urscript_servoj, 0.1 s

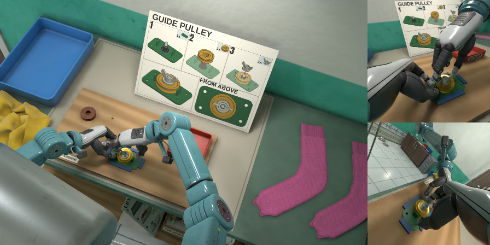R joints 51 4 -51 58 79 -71 -72, 466 47 52, -3 15 -99, -20 97 16, 31, tips 15 16 125, 16 81 126, 6 44 74. L joints 14 26 -30 100 37 -46 37, 464 98 30, -2 -58 -82, -100 5 -1, 5, tips 19 -31 124, 16 -59 124, 7 -44 72. Torso joints 371. Base. Camera -11 -212 1155, 50 10 -86, 31 -95 6
servoj([0.8883, 0.0714, -0.8945, 1.0117, 1.3868, -1.2308, -1.2491]) # right
rq_move(172) # right
set_thumb([0.015, 0.016, 0.125]) # right
set_index([0.016, 0.081, 0.126]) # right
set_middle([0.006, 0.044, 0.074]) # right
servoj([0.2468, 0.4600, -0.5212, 1.7467, 0.6479, -0.7986, 0.6466]) # left
rq_move(242) # left
set_thumb([0.019, -0.031, 0.124]) # left
set_index([0.016, -0.059, 0.124]) # left
set_middle([0.007, -0.044, 0.072]) # left
set_torso([0.371])
set_base([0.000, 0.000, 0.0000])

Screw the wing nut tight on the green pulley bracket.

servoj([0.9240, 0.0415, -0.9681, 1.0466, 1.2833, -1.2421, -1.1068]) # right
rq_move(171) # right
set_thumb([0.015, 0.015, 0.125]) # right
set_index([0.015, 0.080, 0.126]) # right
servoj([0.2462, 0.4563, -0.5259, 1.7319, 0.6434, -0.7955, 0.6418]) # left
rq_move(229) # left
set_thumb([0.015, -0.029, 0.125]) # left
set_index([0.016, -0.064, 0.125]) # left
set_base([0.000, 0.000, -0.0002])
